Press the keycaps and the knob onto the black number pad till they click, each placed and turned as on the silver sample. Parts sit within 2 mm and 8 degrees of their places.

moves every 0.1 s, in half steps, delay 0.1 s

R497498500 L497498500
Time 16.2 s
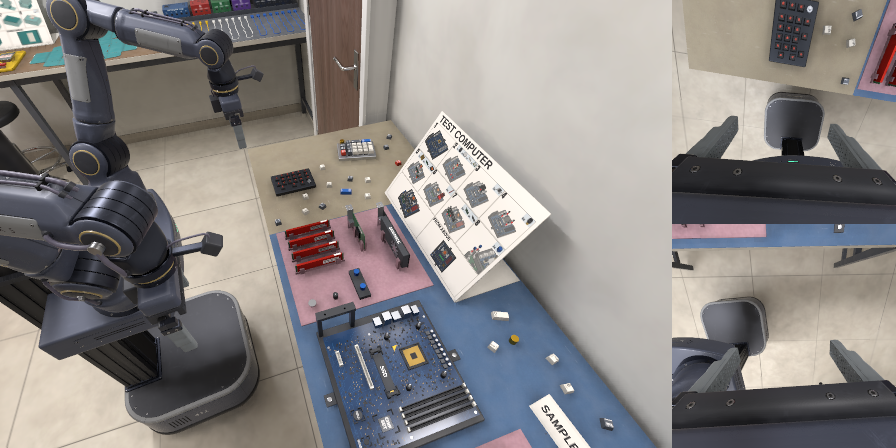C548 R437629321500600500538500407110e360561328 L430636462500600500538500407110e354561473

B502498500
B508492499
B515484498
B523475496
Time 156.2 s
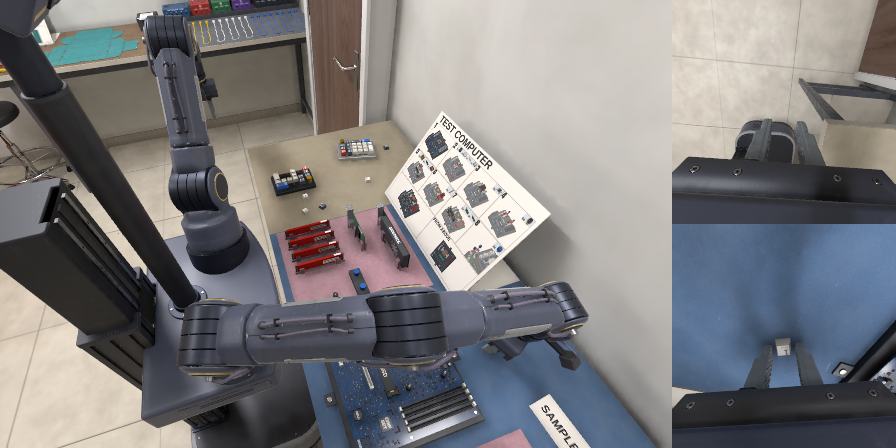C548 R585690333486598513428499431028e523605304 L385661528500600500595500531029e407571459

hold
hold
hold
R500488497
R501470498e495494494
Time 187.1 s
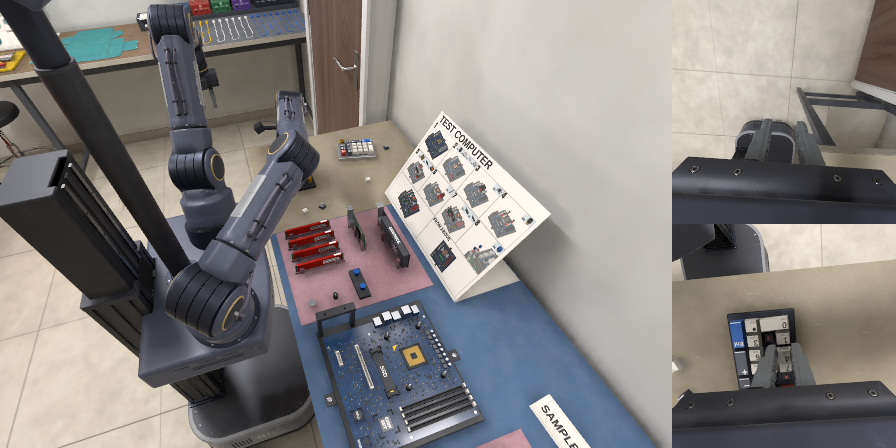C548 R456681479482598494469500595018e476613405 L382661547500600500596500529029e402571478

hold
R500498497500500500500
R500502497
R500510497
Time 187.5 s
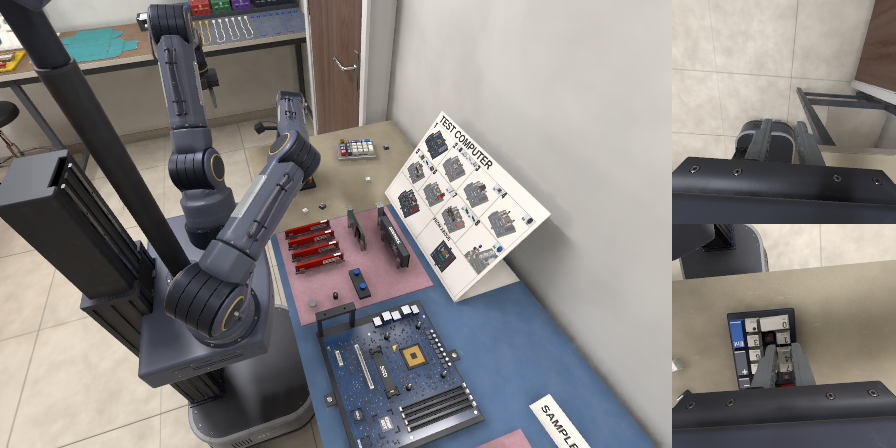C548 R456681479482598494469500595018e477613405 L382661547500600500596500529029e402571478

R500514497
R500514497
hold
R498502499
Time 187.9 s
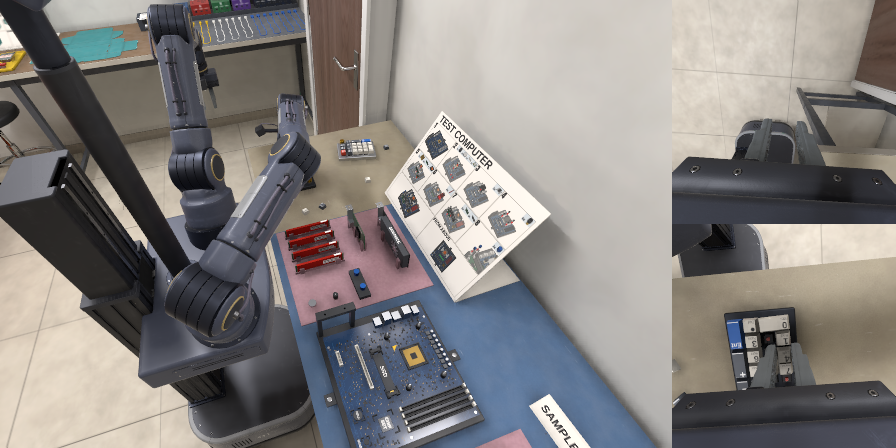C548 R456684479482598494469500595018e477614405 L382661547500600500596500529029e402571478

hold
hold
R498498496
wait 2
R500498497500500500511
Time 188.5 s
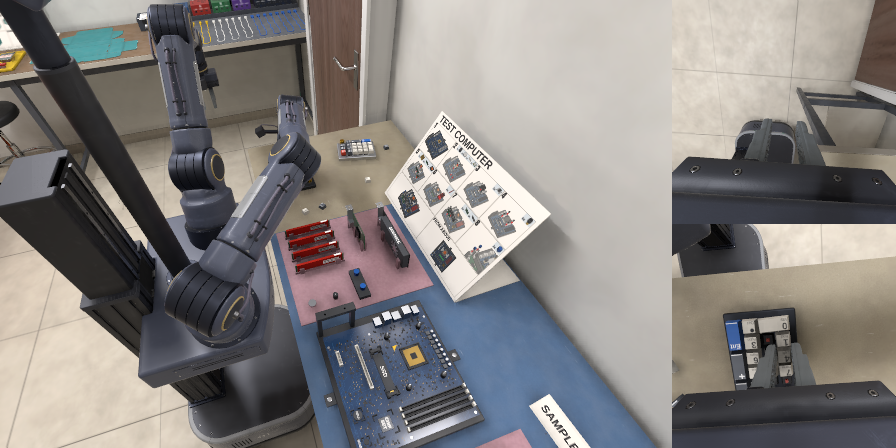C548 R456684479482598494469500595018e477615405 L382661547500600500596500529029e402571478

hold
hold
hold
hold
hold
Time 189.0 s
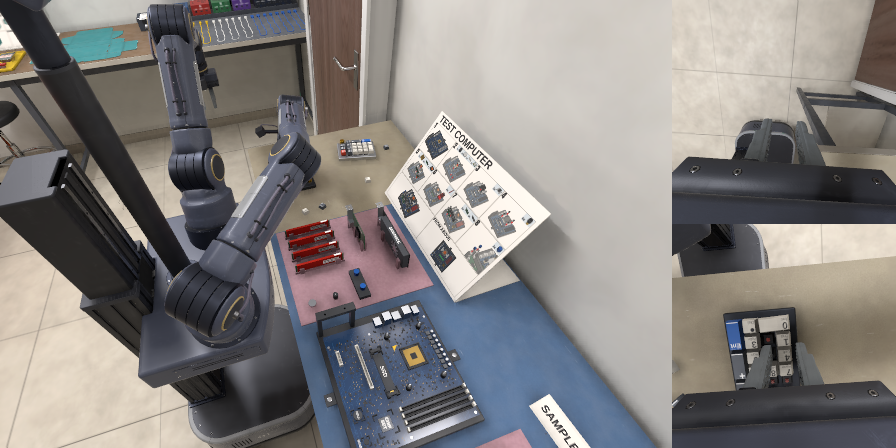C548 R456684479482598494469500595029e477615405 L382661547500600500596500529029e402571478

R498492499
R497482500
R491478508
R484484521
R484498521
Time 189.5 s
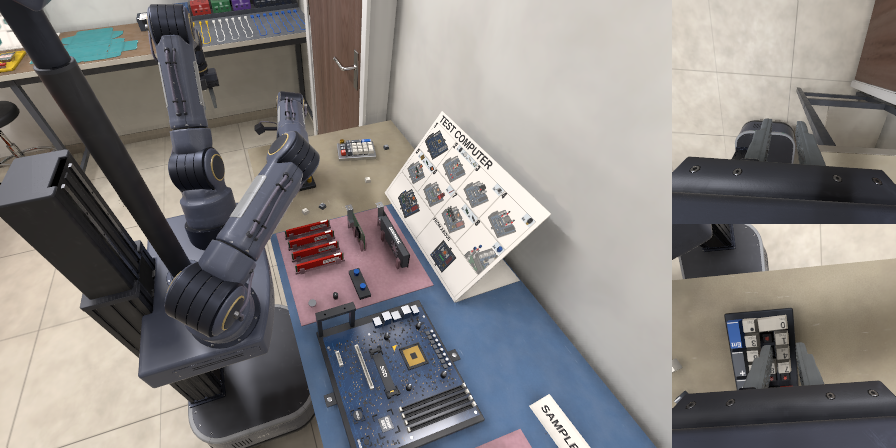C548 R455681480482598494469500595029e474615407 L382661547500600500596500529029e402571478

R492510511
R499512502
R500508497
hold
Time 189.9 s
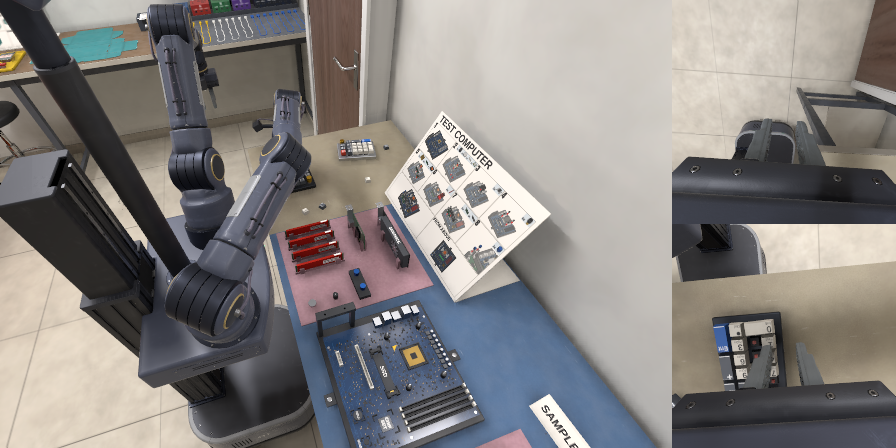C548 R454682483482598494469500595028e472617409 L382661547500600500596500529029e402571478

hold
R498490496
R502476497
R515460497502500497500
R538456493502502494500
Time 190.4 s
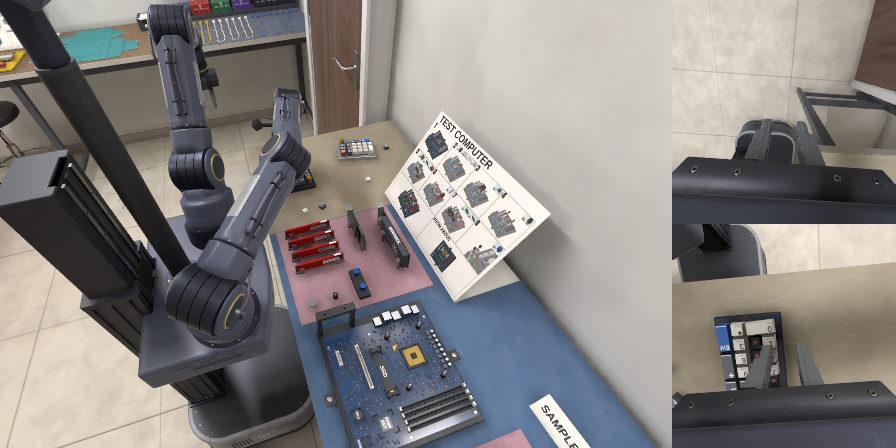C548 R454679483482598494469500595029e471615408 L382661547500600500596500529029e402571478

R577468488504504488500
R611486486505506484500
R625496485506506482500
R628498484506506482500
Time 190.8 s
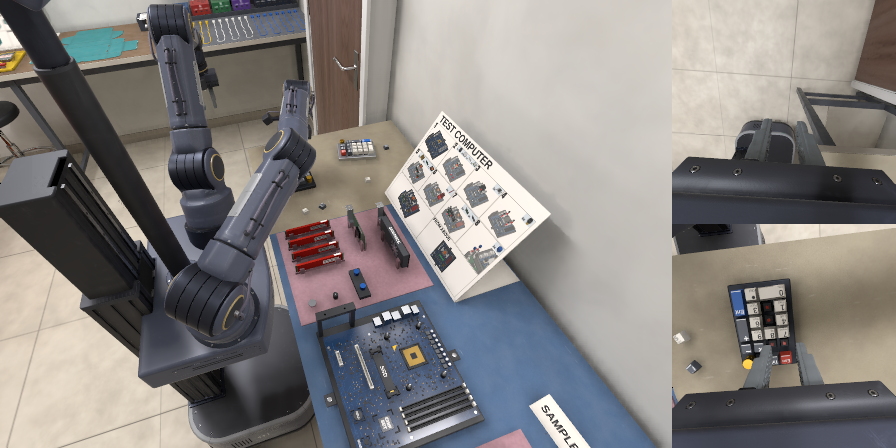C548 R472674481491600497472500596029e478611404 L382661547500600500596500529029e402571478

R626498483505506481500
R626500483505506481500
R625500485505506481500
R624502486505508481500
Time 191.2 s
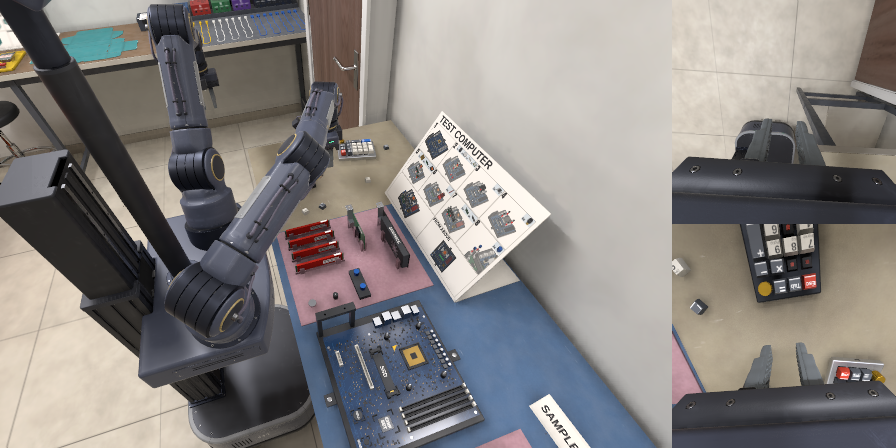C548 R499674478504600501476500597029e484612400 L382661547500600500596500529029e402571478

R617528486505508481500
R607552486503506482500
R571556489502502487500
R538546493e513534500
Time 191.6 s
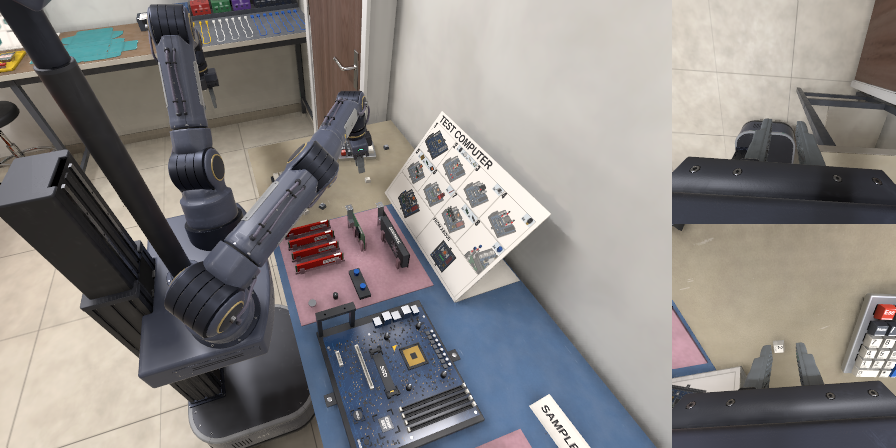C548 R521680476515599503481500598029e487618400 L382661547500600500596500529029e402571478

R512540497501500496500e510530500
R502536497501502498500e506522502
R497522498
hold
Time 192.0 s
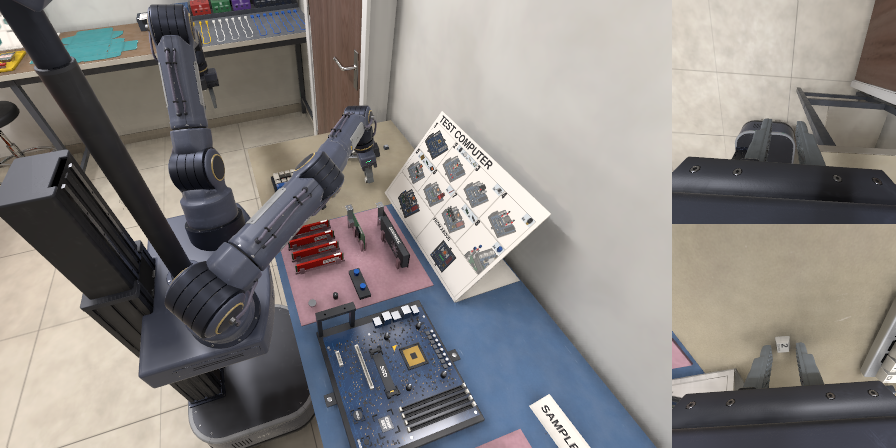C548 R526689476519598503481500598029e490623400 L382661547500600500596500529029e402571478

hold
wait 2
R500498497500500500487
hold
hold
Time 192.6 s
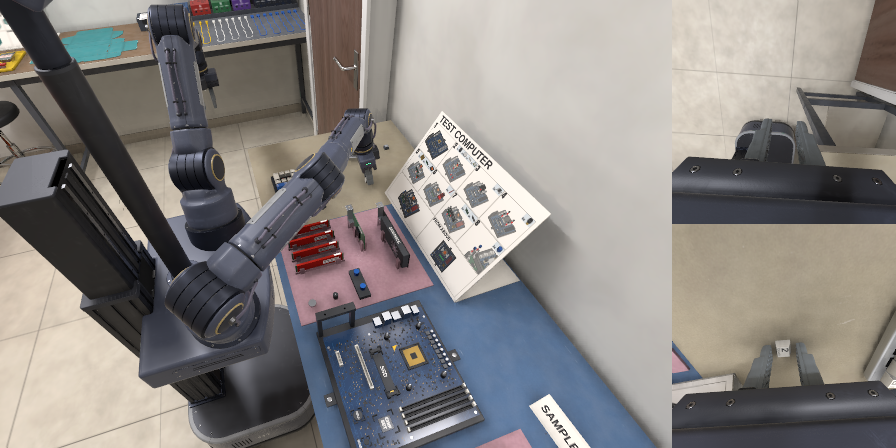C548 R526690475519598503482500598029e490624400 L382661547500600500596500529029e402571478

R497498498
hold
hold
R500494497
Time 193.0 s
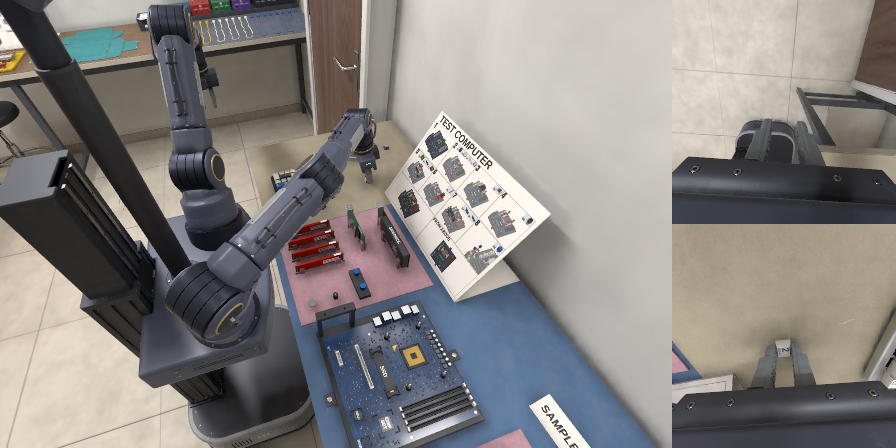C548 R526690476519598503482500598018e490624400 L382661547500600500596500529029e402571478

R500478497
R495458496
R481444495500510500500
R459438494500522500500
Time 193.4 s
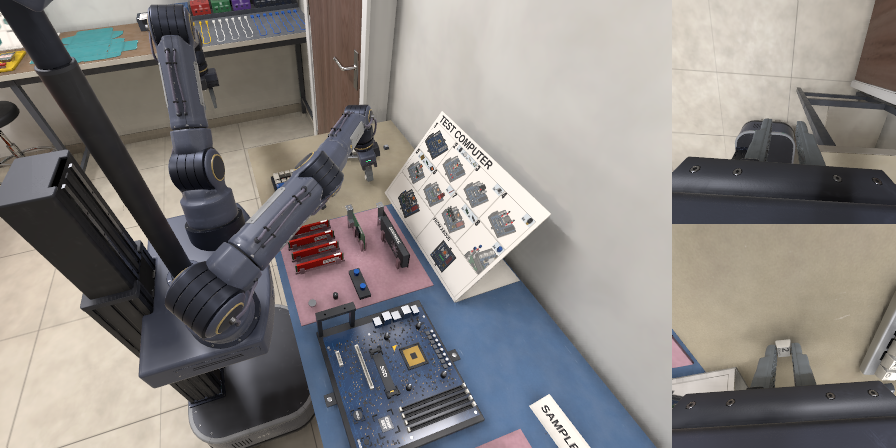C548 R526686476519598503482500598018e489622399 L382661547500600500596500529029e402571478

R422444493500544500500
R390454492500562500500
R374476490500572500500
R372492490500574500500
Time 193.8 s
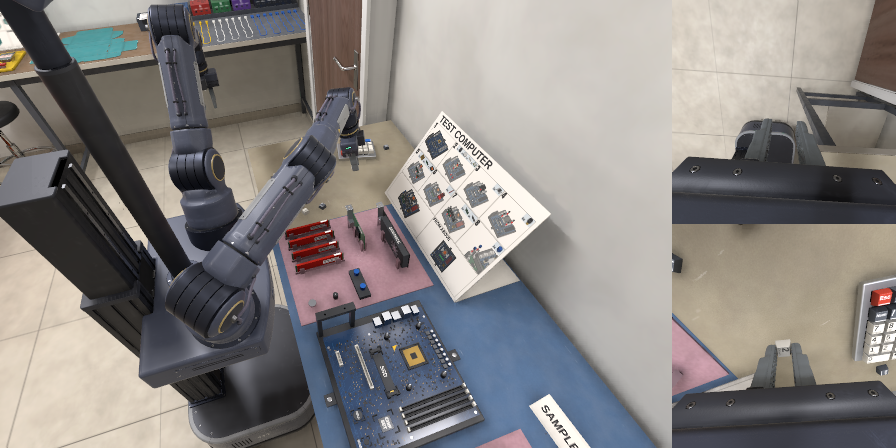C548 R508674475519598497517500599018e482609400 L382661547500600500596500529029e402571478

R370500489500576500500
R369498491500576500500e453488522
R372498490499574502500
R372500490499574502500
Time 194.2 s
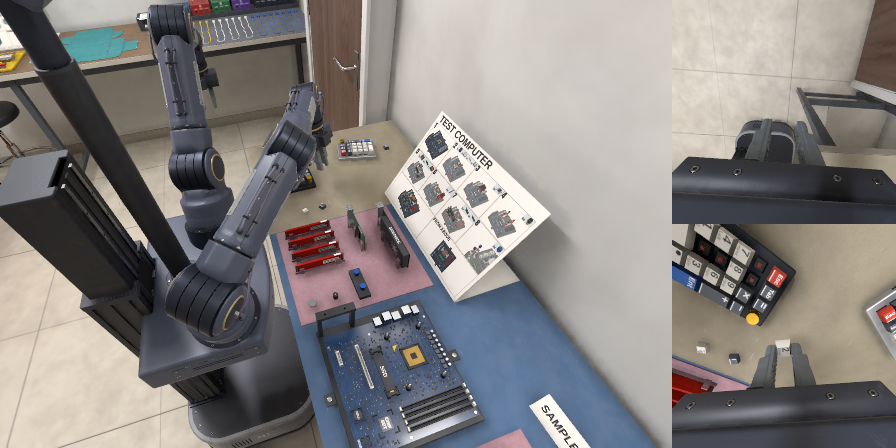C548 R481674473515598488566499576018e472605403 L382661547500600500596500529029e402571478

R382508490500570500500
R393516492500562500500
R429528494502542501500
R458534496502524501500
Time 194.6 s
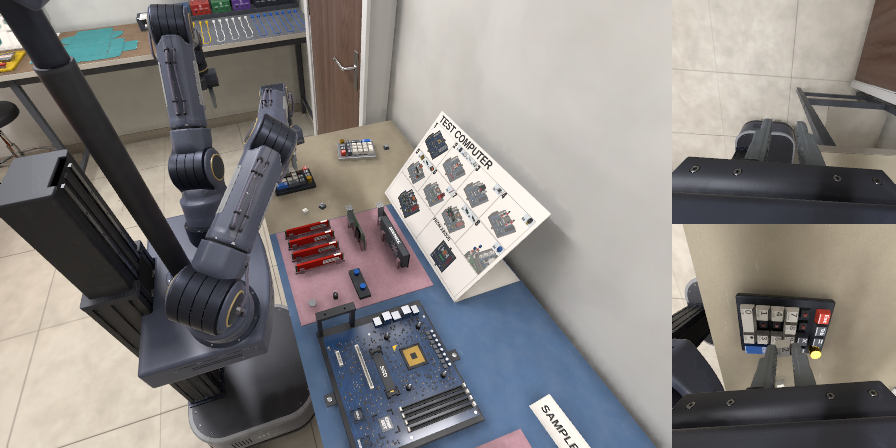C548 R458677472508598482593499538018e464604406 L382661547500600500596500529029e402571478

R484524498
R494508498499504502500
hold
R500498497
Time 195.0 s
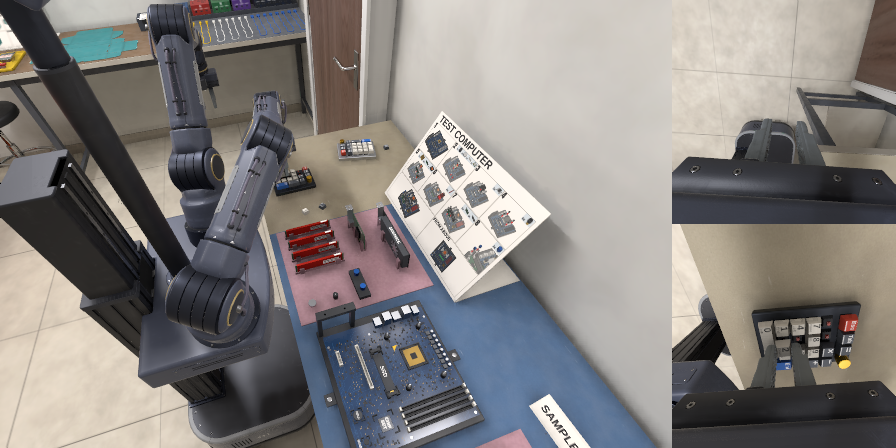C548 R454681472506598481595500530018e463605407 L382661547500600500596500529029e402571478

hold
R500502497
R501506496
hold
hold
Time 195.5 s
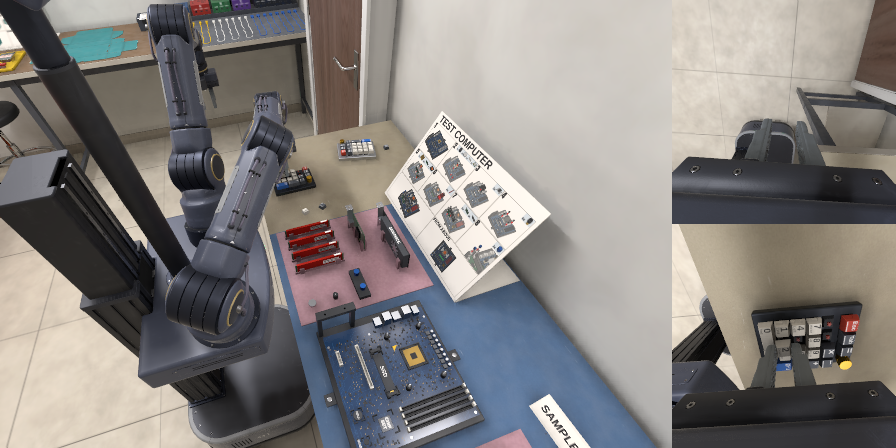C548 R454682472506598481595500531018e464606407 L382661547500600500596500529029e402571478

hold
R497500498503500500510
hold
R500498497500500500500
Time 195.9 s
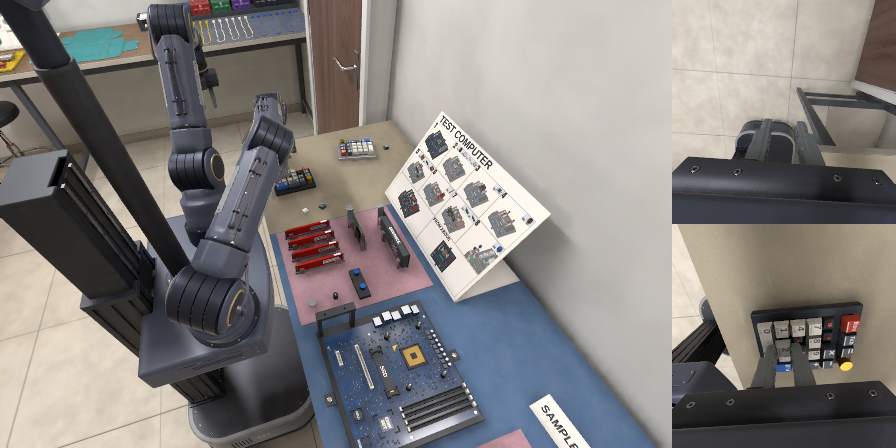C548 R454682472506598482595500531018e464605407 L382661547500600500596500529029e402571478

hold
hold
hold
hold
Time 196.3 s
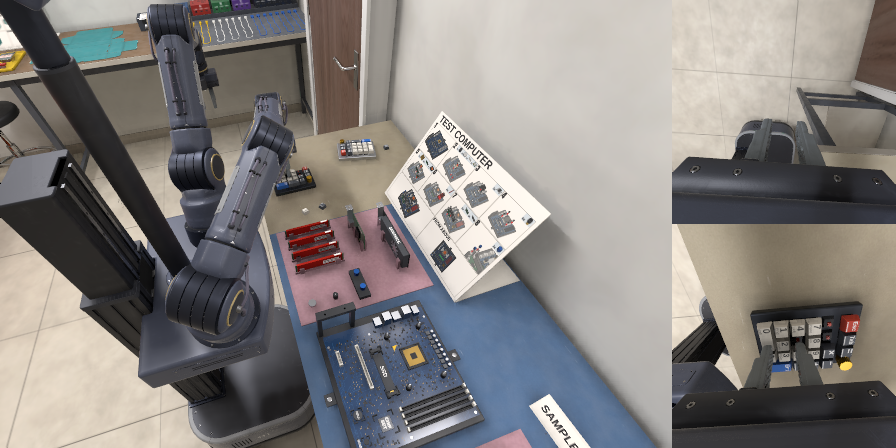C548 R455682472506598482595500531028e464605407 L382661547500600500596500529029e402571478

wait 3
R498496496
R494492495
R481490488
R471492483
R477504487
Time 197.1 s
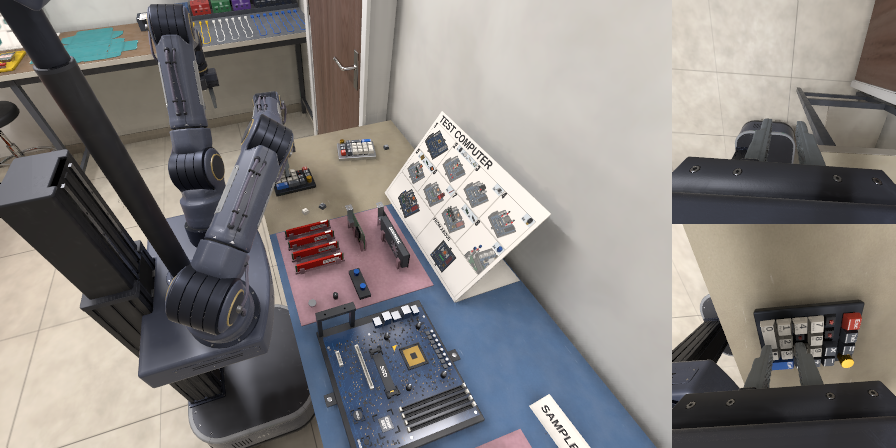C548 R453681471506598482595500531028e464604407 L382661547500600500596500529029e402571478

R489512494
R498512499
R500504497
hold
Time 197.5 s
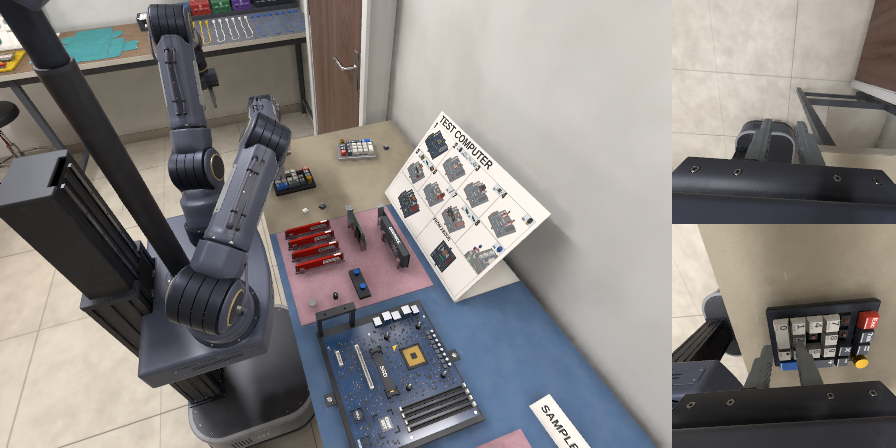C548 R450682470506598482595500531028e463603406 L382661547500600500596500529029e402571478

hold
R500490497
R501478496500502500500
R508468486500512500500
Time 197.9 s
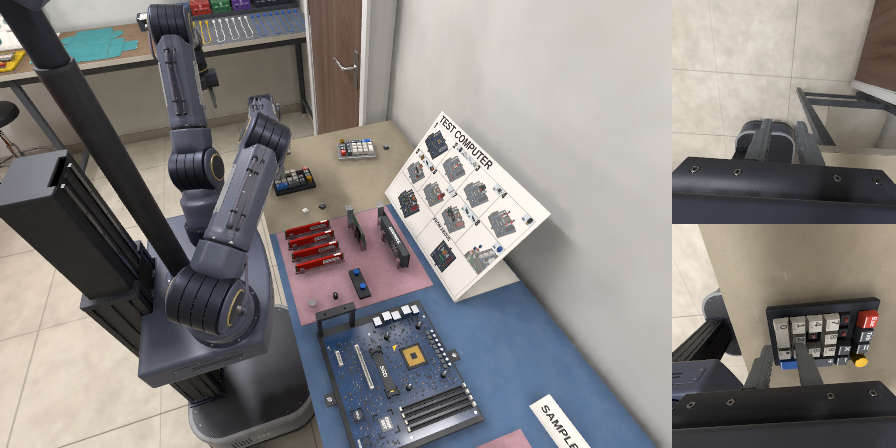C548 R450680470506598482595500530028e463602406 L382661547500600500596500529029e402571478

R520470470500528500500
R541478446500558500500
R555492424500582500500e564454438
R565498411500596500500
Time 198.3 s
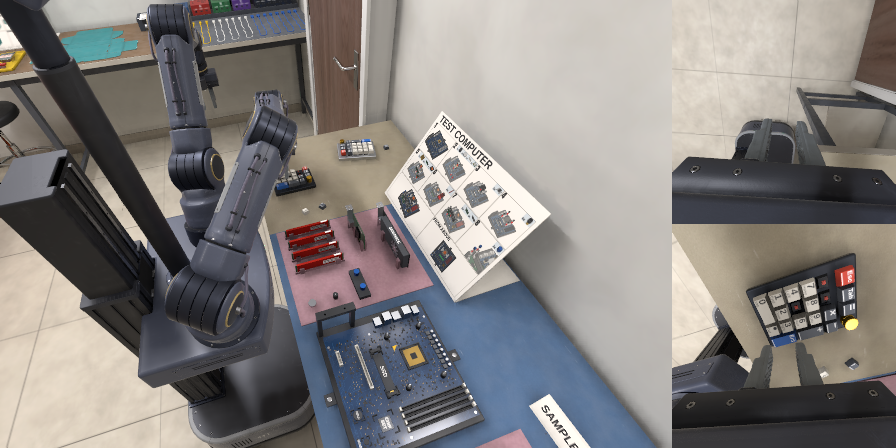C548 R458676460499598481600500493028e471594397 L382661547500600500596500529029e402571478

R566502407500598500500
R561518413500592500500
R551538426499580502500
R538546446499558502500
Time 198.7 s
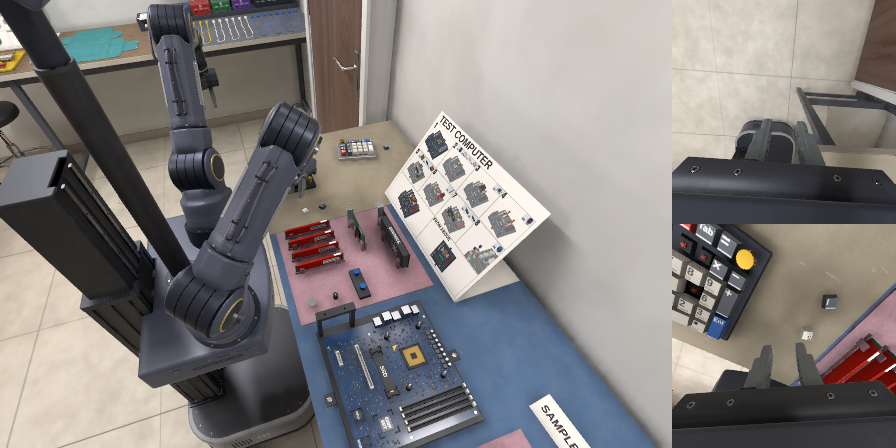C548 R471681442487598486574500432028e482585382 L382661547500600500596500529029e402571478

R519542472500530500500
R507540488
R502536494500502500500
R500520497
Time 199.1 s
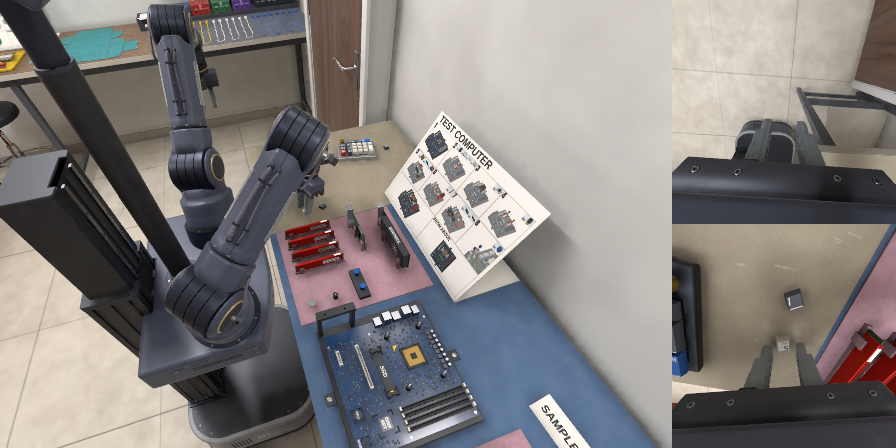C548 R474689439485598488564500423028e484587381 L382661547500600500596500529029e402571478

hold
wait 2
R498498499500500500488
hold
hold
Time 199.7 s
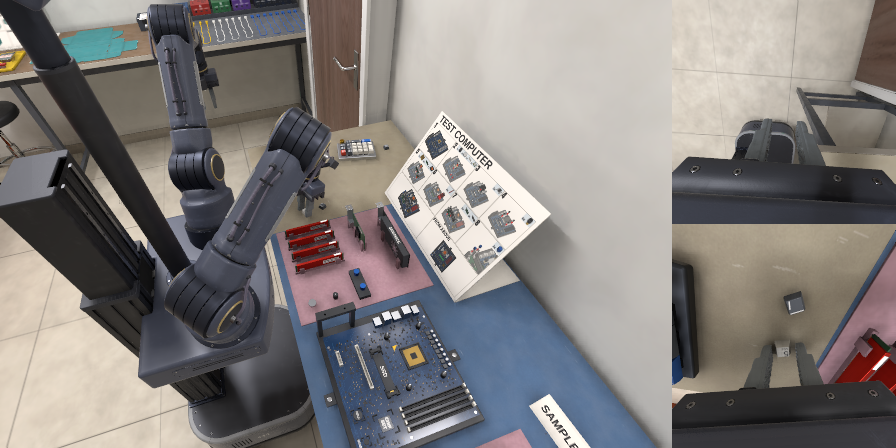C548 R474690439485598488564500423028e484587382 L382661547500600500596500529029e402571478

hold
R500500497
hold
R500488497
R500470497
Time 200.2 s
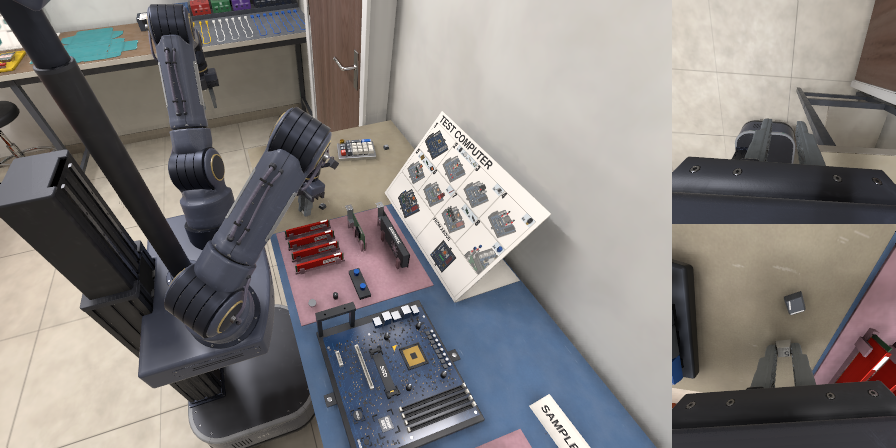C548 R474690438485598487564500423018e484587382 L382661547500600500596500529029e402571478

R495452506501494498500
R490440520500482500500
R479444544500460500500
R470462573500434500500
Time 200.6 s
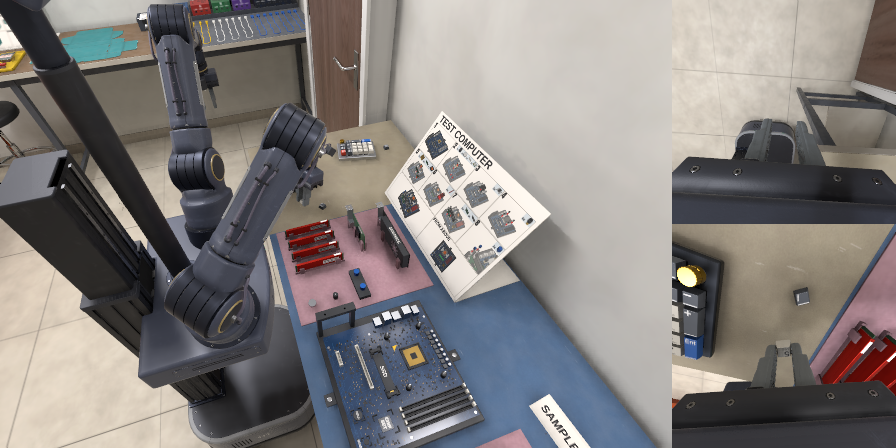C548 R472679443487598486574500433018e481585382 L382661547500600500596500529029e402571478

R461480594500416500500
R459494600500410500500
R460500595501410498500
R464500591501412498500
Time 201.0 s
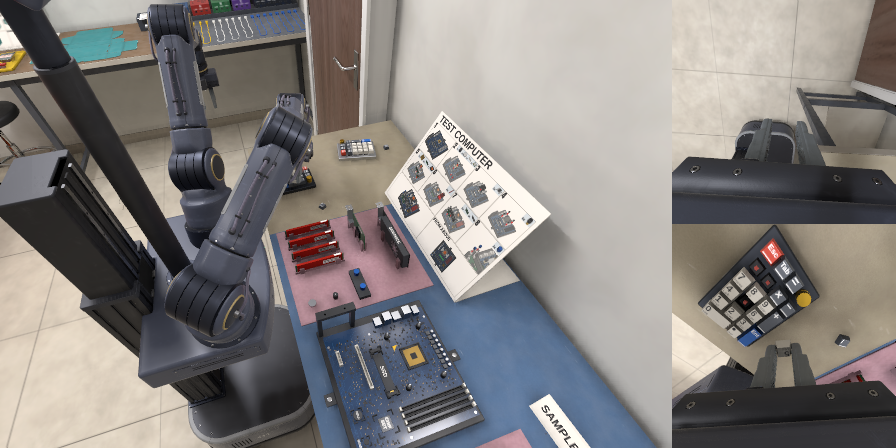C548 R464676464498598481600500491018e472598400 L382661547500600500596500529029e402571478

R471500571501410498500
R482500544501408498500
R491498518501410498500
R498498503500410500500e504494495
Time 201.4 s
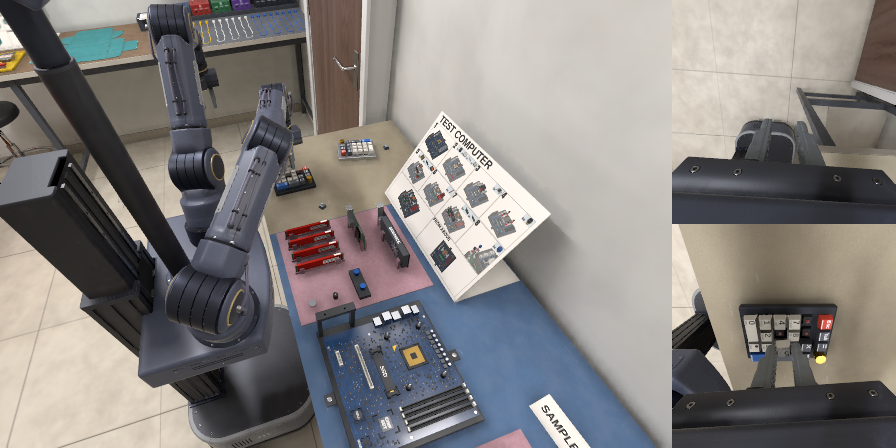C548 R460676475510598484585500553018e463605407 L382661547500600500596500529029e402571478

R498498499500410500500
R500500497502410501500
R500498497503412500500
R500498497501410498500
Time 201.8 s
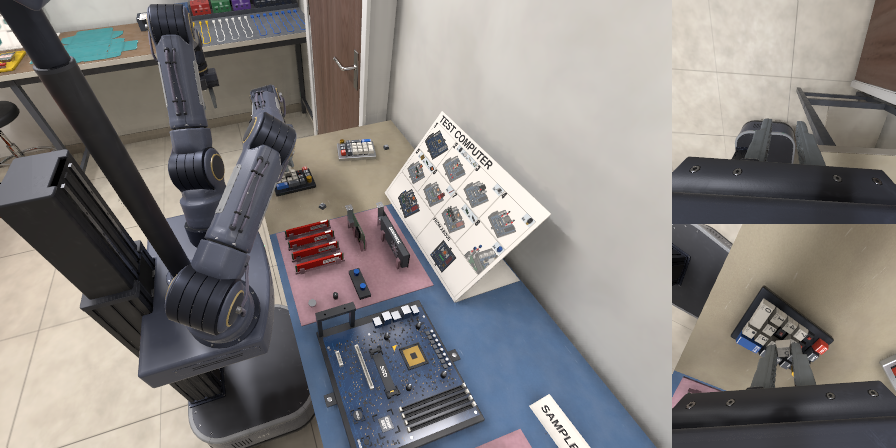C548 R460676475518598494535500594018e467601404 L382661547500600500596500529029e402571478

R498498499500410500500
R498500499500420500500
R498508496500436500500
R498524496500458500500e521512496
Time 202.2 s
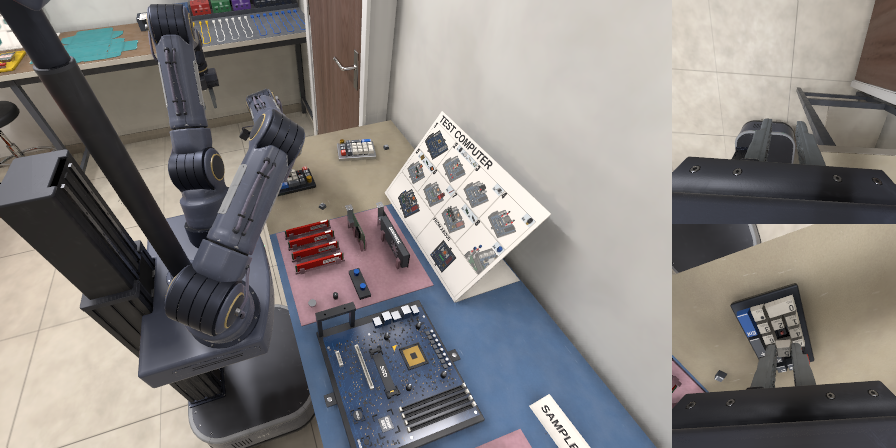C548 R460677475519598505477500597018e472598400 L382661547500600500596500529029e402571478

R498526499500482500500
R498516499
hold
hold
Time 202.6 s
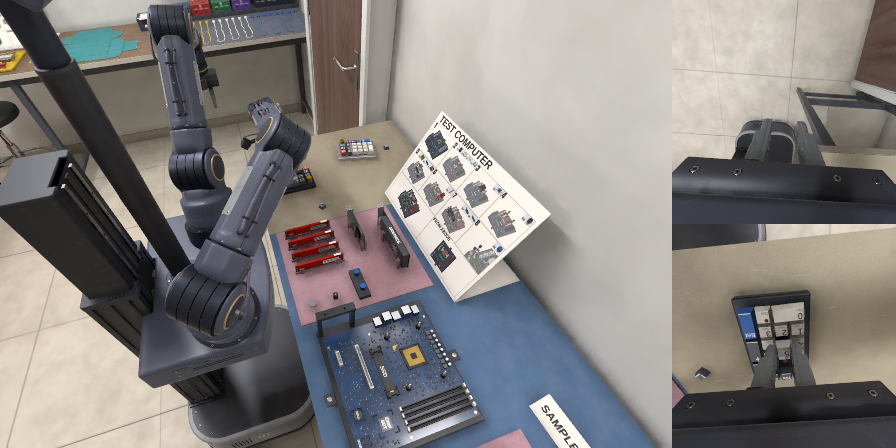C548 R460681475518598506469500595018e473600400 L382661547500600500596500529029e402571478

hold
R500502497
R501506496
R501506496
hold
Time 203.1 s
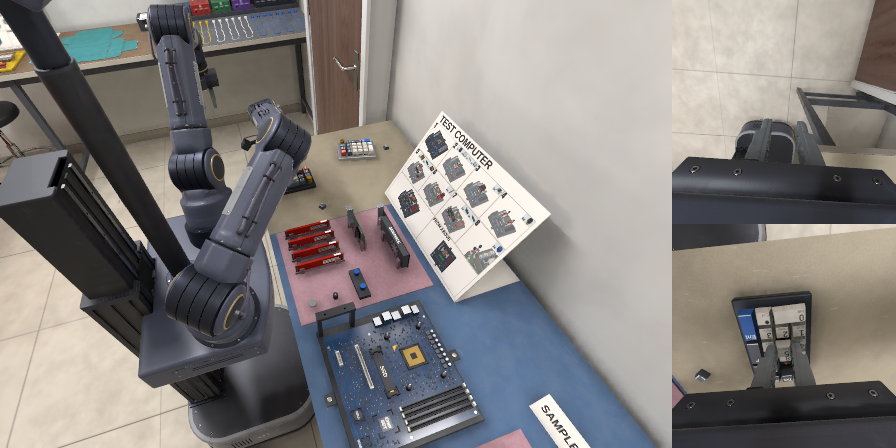C548 R460682475518598506469500595018e473601400 L382661547500600500596500529029e402571478

hold
R498498499
R498498499500500500511
hold
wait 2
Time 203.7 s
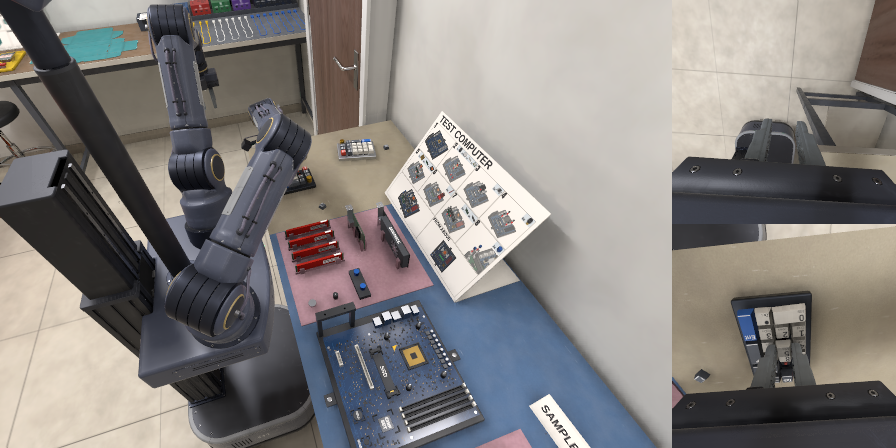C548 R460682475518598506469500595018e473601401 L382661547500600500596500529029e402571478

hold
hold
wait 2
R498494496
R500492493
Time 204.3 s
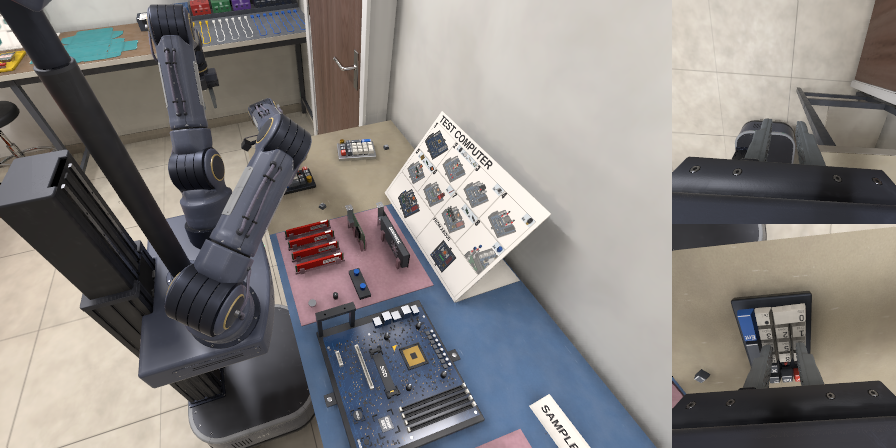C548 R460682475518598506469500595029e473601401 L382661547500600500596500529029e402571478

R510490480
R516494469
R513504477
R503514490
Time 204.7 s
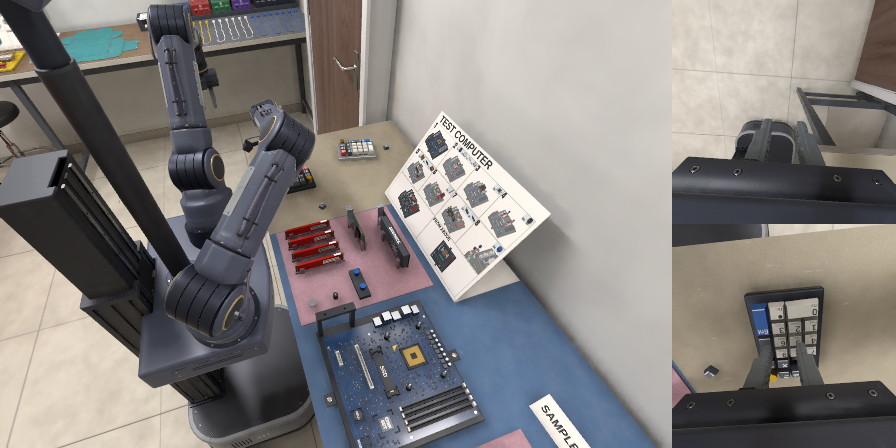C548 R462681471518598506469500595029e476598398 L382661547500600500596500529029e402571478

R498512496
hold
hold
R500490497
R501476496
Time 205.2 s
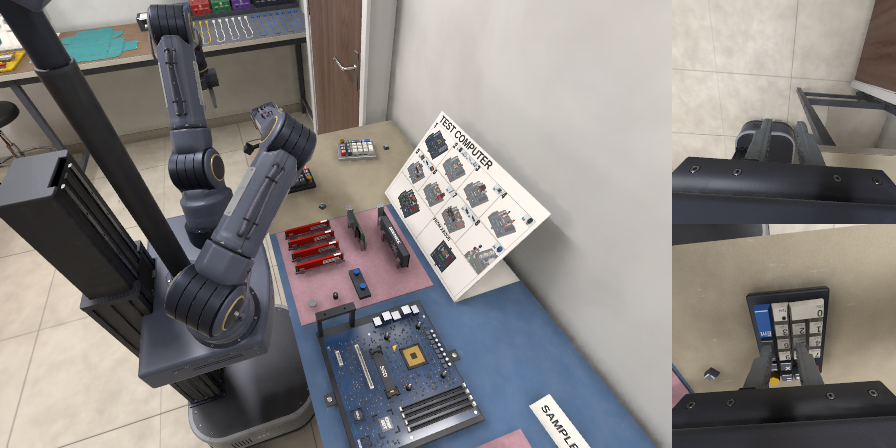C548 R462682471518598506469500595029e476598397 L382661547500600500596500529029e402571478

R509454484500506500500
R521438466500516500500
R542428434500532503500
R561430406501546506500e543444417
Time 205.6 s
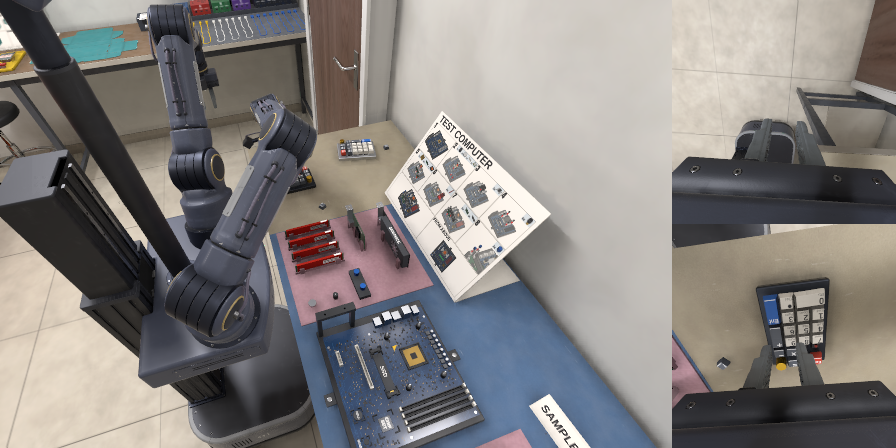C548 R465672466518598504477500597029e479590390 L382661547500600500596500529029e402571478

R572454392500554507500
R573480387500556507500
R572498389498554506500
R572500392501552506500
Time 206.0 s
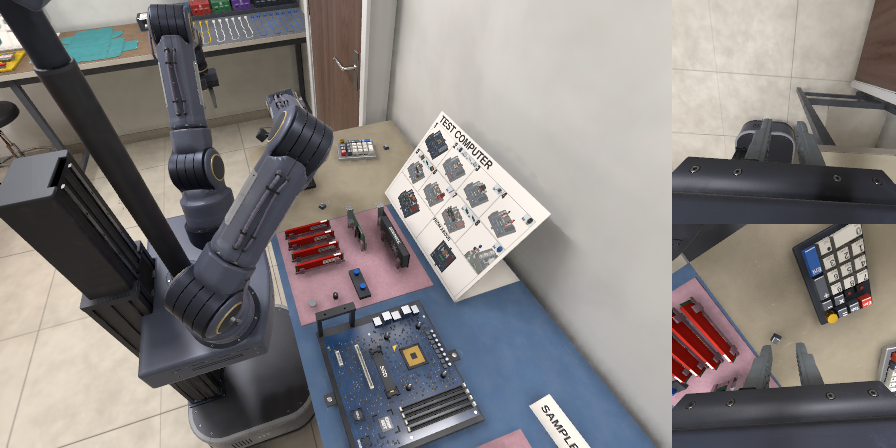C548 R480665444514599499515499599029e488581370 L382661547500600500596500529029e402571478

R572500392501554506500
R575498389501554506500
R574498390501554506500
R571500391502554504500
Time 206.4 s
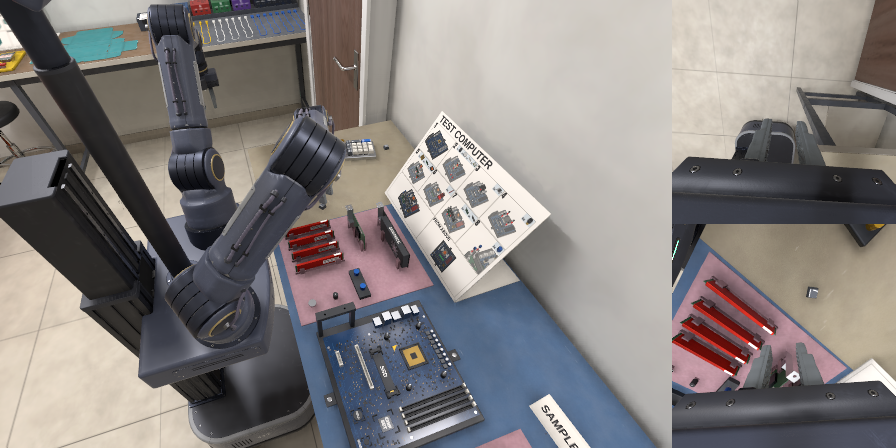C548 R496665422509599495551499586029e491575350 L382661547500600500596500529029e402571478

R570500392504554505500
R572498392504552505500
R574498390505554504500
R572498389503554502500
